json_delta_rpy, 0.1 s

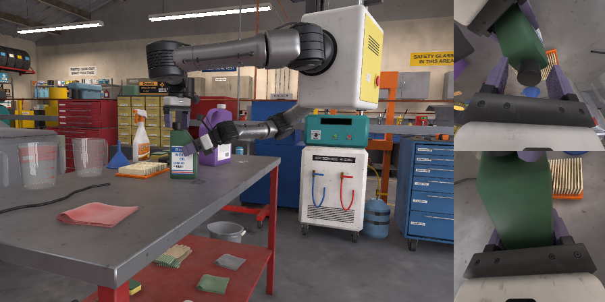R 528 156 992, 77 49 -42, 54 -84 0, 58. L 563 178 1093, 0 0 -100, 23 97 0, 65. Base. Camera -302 1054 1135, 58 -81 -12, -81 -58 2

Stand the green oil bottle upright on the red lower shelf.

{"right": {"grip": 0.51}, "left": {"position": {"x": 0.0, "y": 0.0, "z": 2.0}}}
